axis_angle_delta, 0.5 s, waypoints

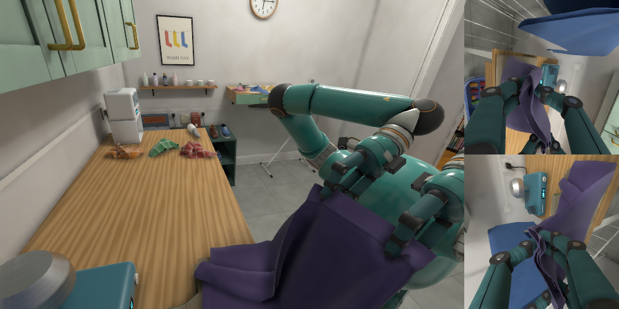R 418 56 1198, 83 -4 -56, -56 2 -83, 0, tips 0 -11 145, 12 4 147, -12 4 146. L 421 174 1186, 81 -4 -59, 59 -3 81, 0, tips 0 -7 141, 12 -22 146, -12 -22 145. Base. Camera 728 252 1433, -42 -79 -44, -89 45 3

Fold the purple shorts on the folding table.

right position: 0.4 -0.2 0.0; rotation: -0.03 -0.16 -0.99 8.7; thumb: 0.0 2.8 -1.7; index: 0.0 -2.2 -1.2; middle: 0.0 -2.0 -1.2
left position: 2.5 -0.4 -0.6; rotation: -0.01 -0.30 -0.95 8.8; thumb: 0.0 -1.7 -1.3; index: 0.0 2.0 -0.7; middle: 0.0 1.8 -0.6
base: 0.0 0.0 0.0
